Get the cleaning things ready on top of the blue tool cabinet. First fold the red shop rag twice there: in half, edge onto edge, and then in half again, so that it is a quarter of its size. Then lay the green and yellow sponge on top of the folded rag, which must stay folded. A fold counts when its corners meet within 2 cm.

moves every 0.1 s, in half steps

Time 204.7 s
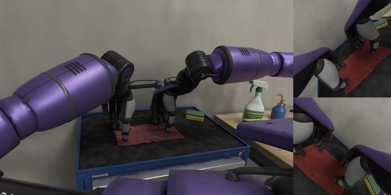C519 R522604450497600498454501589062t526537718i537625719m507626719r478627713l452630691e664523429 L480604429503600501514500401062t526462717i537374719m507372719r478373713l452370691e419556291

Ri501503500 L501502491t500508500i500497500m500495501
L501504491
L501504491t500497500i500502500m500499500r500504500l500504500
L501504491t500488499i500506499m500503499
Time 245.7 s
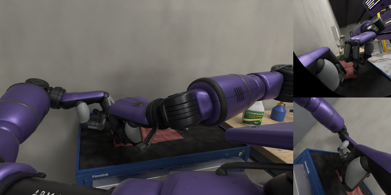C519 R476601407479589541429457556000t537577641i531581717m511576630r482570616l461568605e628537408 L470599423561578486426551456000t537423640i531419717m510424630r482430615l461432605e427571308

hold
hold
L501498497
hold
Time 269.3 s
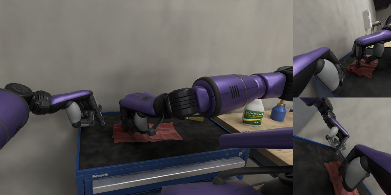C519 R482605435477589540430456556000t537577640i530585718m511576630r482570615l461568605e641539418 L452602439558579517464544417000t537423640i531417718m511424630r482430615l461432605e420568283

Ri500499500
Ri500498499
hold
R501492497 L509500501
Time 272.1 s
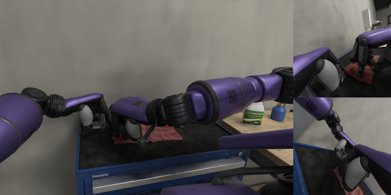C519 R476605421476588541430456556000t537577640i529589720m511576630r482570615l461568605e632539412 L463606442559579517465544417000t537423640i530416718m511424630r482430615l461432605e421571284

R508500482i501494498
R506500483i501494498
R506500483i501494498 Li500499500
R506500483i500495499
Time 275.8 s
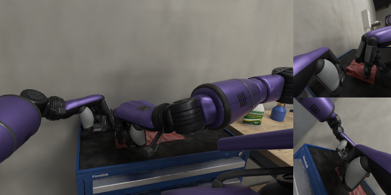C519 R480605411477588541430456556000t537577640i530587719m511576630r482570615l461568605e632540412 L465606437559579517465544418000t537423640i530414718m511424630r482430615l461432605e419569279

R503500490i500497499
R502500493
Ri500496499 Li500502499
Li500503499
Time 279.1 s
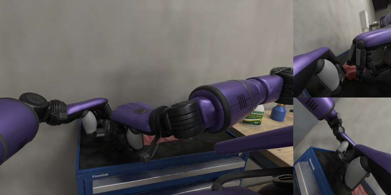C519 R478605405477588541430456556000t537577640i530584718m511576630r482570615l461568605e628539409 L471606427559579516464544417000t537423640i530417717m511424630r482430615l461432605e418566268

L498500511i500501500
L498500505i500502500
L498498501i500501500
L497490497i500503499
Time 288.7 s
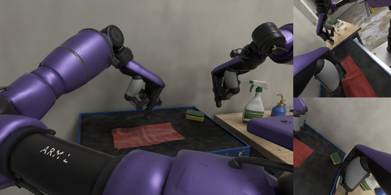C519 R588576456500600500471500596000t537577641i530582717m511576630r482570615l461568605e719521437 L502585431500600500405500468000t537423640i531419717m511424630r482430615l461432605e429551320

L502498499t500497509i498482505m500500507r500500502
Lt496513550i497457509m499493537r500503522l501503509
Lt492554576i499422506m497455574r498483567l501500545
Lt491585563i507417498m496412577r496434591l495458580
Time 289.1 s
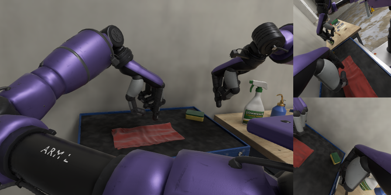C519 R588576456500600500471500596000t537577641i530582717m511576630r482570615l461568605e718521437 L503585431500600500405501468046t531453707i528360726m507400691r481426665l464437636e429551320

Lt494580525m498407546r496391569l487397567
Lt498541501i504475495m500449513r498406528l488397530
Lt499518496i502491498m500475500l496433494
Lm500489500r500484497l501476490
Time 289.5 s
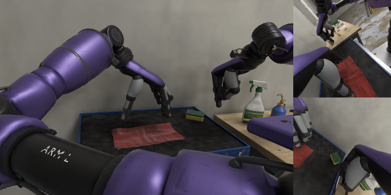C519 R588576456500600500471500596000t537577641i530582717m511576630r482570615l461568605e718520437 L503585431501600500405501468168t527516717i536319719m507323719r478319714l450326684e429551320

Ll502490495
Rt500501506i499510503m500500503
Rt498495538i497531507m499503527r500498513l501499503
Rt493461571i501571507m497524562r499503549l501497534
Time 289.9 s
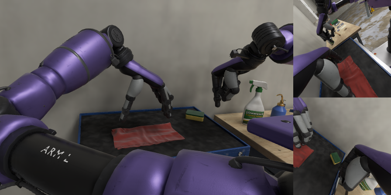C519 R588576456500600500471500596000t536576665i529600722m510576648r482568624l462566607e718521437 L503585431500600500405501468168t526519716i536318718m507317719r478316712l451319680e429551320

Rt491420567i502580501m496577580r496553589l496526573
Rt493418536i506560496m497600557r496599580l490587577
Rt497445506i507533493m500580523r498598543l487605541
Rt499476497i505517496m501534503l493582500
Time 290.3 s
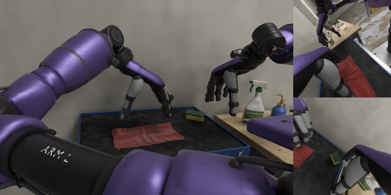C519 R588577456500600500471500596160t527488718i535670722m507678719r479666715l450658690e719521437 L503585431500600500405500468168t526519716i536318718m507317719r478316712l451320680e429551320

Rt499490498m500510500r500526498l500531491
Rm500503500r499513498l502512494
Rl501506497
hold
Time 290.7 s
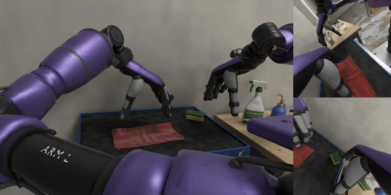C519 R588576456500600500471500596168t526481716i537681719m507683719r478683713l451679681e719521437 L503585431500600500405500468168t526519716i536318718m507317719r478316712l451320680e429551320

Rr500501500
hold
hold
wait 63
L500500494t500488502i500512502m500507500r500509500l500505503
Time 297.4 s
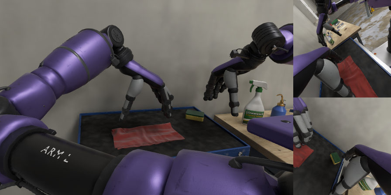C519 R588576456500600500471500596168t526481716i537681719m507683719r478684713l451681680e718521437 L503585431500600500405500468168t526519716i536318718m507317719r478316712l451320680e429551320

L501502491t500483502i500517502m500512500r500513500l500508504
L500502487501500497500t500485501i500514501m500512500r500513500l500507504
L500502487501500496500t500490500i500510500m500512500r500513500l500506503
L497504486501500496500t500490500i500509500m500512500r500513500l500504502
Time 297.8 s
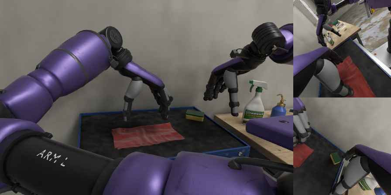C519 R588576456500600500471500596168t526481716i537681719m507683719r478684713l451681680e719521437 L503586429502600501405502468138t527499718i536337720m507333719r478334712l451329685e428552317

L499508485501500496500t499489500i500510500m500512500r500513500l500506503
L499506485501500496500t500490500i500509500m500512500r500513500l501507503
L501504485501500496500t500491500i500509500m500512500r500513500l501507503
L499502485501500496500t500491500i500510500m500512500r500513500l501508503
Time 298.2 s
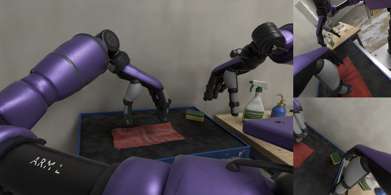C519 R588576456500600500471500596168t526481716i537681719m507683719r478684713l451681680e719521437 L502588427505600502405505468111t527487718i536350720m507349719r478352712l452337689e426554314

R499498496 L499506485501500496500t500491500i501510500m500512500r500512500l500509503
R487498498503500501500 L499506485501500496500t500492500i501510500m500512500r500512500l500510502
R475498501504500501500 L500506487501500496500t500492500i500511500m500512500r500512500l500513501
R462500501506500500500 L500504487501500496500t500491500i500512500m500512500r500512500l500511500
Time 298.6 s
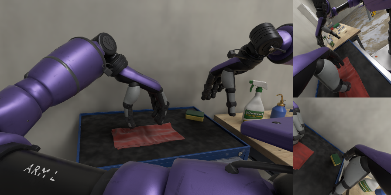C519 R586576456500600501472499596168t526481716i537681719m507683719r478684713l451681680e716520437 L502589424508600503406508468089t526478718i537361720m507363719r478365712l452350691e425555310

R453502500507500502500 L499506485501500496500t500491500i500513500m500512500r500504500l500510500
R451504499508500504500 L499506485501500496500t500491500i500507500m500505500r500504500l500510500
R451504499508500504500 L499504485501500496500t500490500i500505500m500504500r500503500l500511500
R450506497510500505500 L501502485501500497500t500498499i500504499l500510500
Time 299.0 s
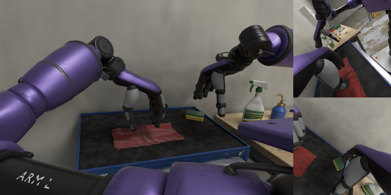C519 R574578458499600506472494596168t526481716i537681719m507683719r478684713l451681680e706520437 L502590422511599503406511468065t526465718i537374720m507373719r478373712l452366691e424557306

R452506496510500505500 L499504485503500497500t500492498i500507498m500505499
R450508493510500505500 L499506485502500495500t500499500i500501500m500501500
R453510494508500505500 L499506485t500491499i500503500m500502499
R452512492508498505500 L500506487501500496500t500500501i500497501m500499500
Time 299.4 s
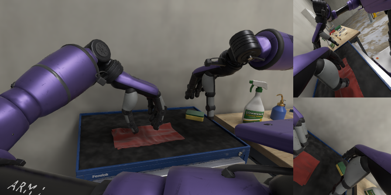C519 R563580457497599512472488595168t526481716i537681719m507683719r478684713l451681680e696520436 L502592419513599505406514468056t527459717i537378719m507376719r478374712l452370691e422558302

R454514489510498505500e458528496 L502504487501500496500m500499500e505508507
R453514487510500505500 L501504485501500496500e505508507
R451516484510500505500 L499504485501500496500e503506509
R456516484510500505500 L497506486501500496500e503510509
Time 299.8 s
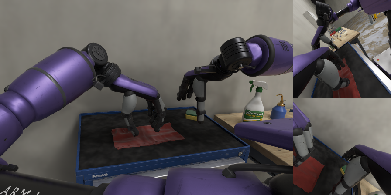C519 R553583455496598518472481594168t526481716i537681719m507683719r478684713l451681680e687522435 L502593417516599506407517468059t526461718i537376720m507375719r478374712l452370691e421558297

R458518483508500505500 L499506485501500496500
R458518483506500504500 L501502485501500496500
R459522481 L501504485501500497500
R460526478 L498506488501500497500
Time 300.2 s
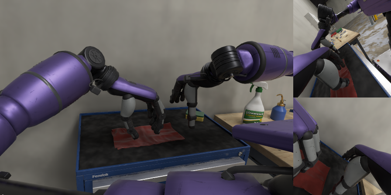C519 R543588453495598521473478594168t526481716i537681719m507683719r478684713l451681680e677524433 L502595414518598507407520468059t526461718i537376720m507375719r478374712l452370691e420559293

R465528479 L498506488501500496500
R472526481 L500504487
R479520484 L502502489501500497500
R487512488 L501500491
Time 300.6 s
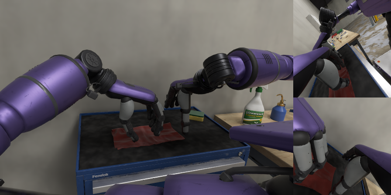C519 R538593450495597522473478594168t526481716i537681719m507683719r478684713l451681680e670526432 L502596412521598508408522469059t526461718i537376720m507375719r478374712l452370691e420560290

R491508488 L500500494499500498500
R495508491 L501506496
R499510496 L501514497
R502510499 L501516497
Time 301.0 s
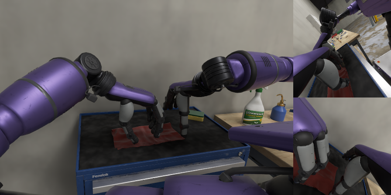C519 R536595449494597522473477593168t526481716i537681719m507683719r478684713l451681680e669528431 L502598412522597507408523468059t526461718i537376720m507375719r478374712l452370691e420561289

R502508499 L501512497
L499506498
R501500496
hold
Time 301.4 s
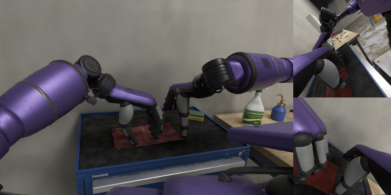C519 R537596449494597522473477593168t526481716i537681719m507683719r478684713l451681680e669528431 L502600412522597507408523468059t526461718i537376720m507375719r478374712l452370691e420562289

hold
hold
hold
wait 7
R499504498 L501504497
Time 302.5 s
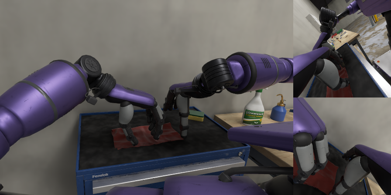C519 R537596449494597522472477593168t526481716i537681719m507683719r478684713l451681680e669528431 L502600412521597507408523468059t526461718i537376720m507375719r478374712l452370691e420562289

R497510499 L501510497
R499512498 L501512497
R499506498 L501508497
R501502497
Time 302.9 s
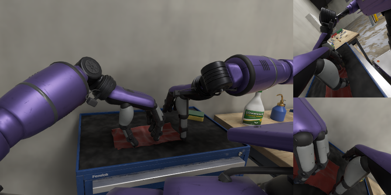C519 R536599449494597522472478593168t526481716i537681719m507683719r478684713l451681680e668530431 L502601412521597507408522468058t527460718i537376720m507375719r478374712l452370691e420562289

hold
Lt500502500
R502498499
R504498501
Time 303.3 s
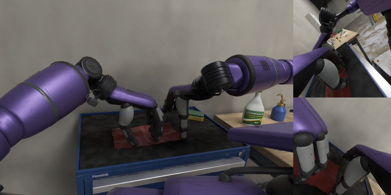C519 R536599449494597521473478594168t527481716i537681719m507683719r478684713l451681680e669530431 L502601412521598507408522468058t526460717i537376720m507375719r478374712l452370691e420562289

R508498499
R511498500 Lt500503501
R513498502
R511498502
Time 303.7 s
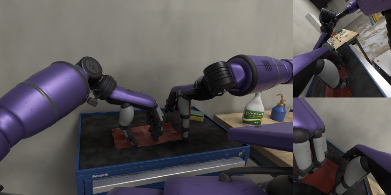C519 R539599450493597522473477593168t527481716i537681719m507683719r478684713l451681680e671529432 L502601412521598507408522468059t526460718i537376720m507375719r478374712l452370691e420562289

R509498501e510516505
R506498500e503520503
Lt500503500
hold
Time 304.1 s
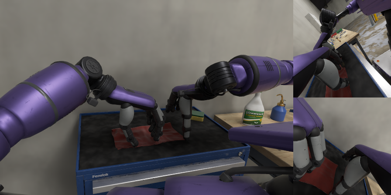C519 R540599450494597522473477593168t527481716i537681719m507683719r478684713l451681680e672531433 L502601412521598507408522468059t526460717i537376720m507375719r478374712l452370691e420562289

Lt500504500
hold
hold
L499504498
Lt500503501
hold
Lt499504501
hold
hold
hold
hold
Lt499505501
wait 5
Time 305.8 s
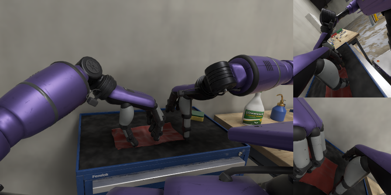C519 R540599450494597522472477593168t527481716i537681719m507683719r478684713l451681680e672530433 L502601412521598507408522468059t526461718i537376720m507375719r478374712l452370691e420562289

hold
Lt499505501
hold
hold
Lt499506501
hold
hold
hold
hold
Lt499506500
hold
hold
hold
hold
hold
hold
hold
hold
Lt499505501
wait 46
R499490498t500508502i500497501m500497500r500496500l500498501
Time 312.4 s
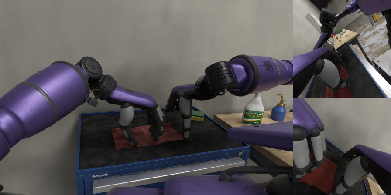C519 R540599450494597522472477593168t527481716i537681719m507683719r478684713l451681680e672530433 L502601412521598507408522468060t526461718i537376720m507375719r478374712l452370691e420562289

R501480497t500516502i500488501m500488500r500488500l501491505 L499504498
R504460499t500516501r500488500 L499496498
R513446500499500498500t499511500i500491499m500488500r500488500 L501484497t498505501
R534436507492500496500t499509499i500492499m500488500r500488500l500493503 L502468499t499503501
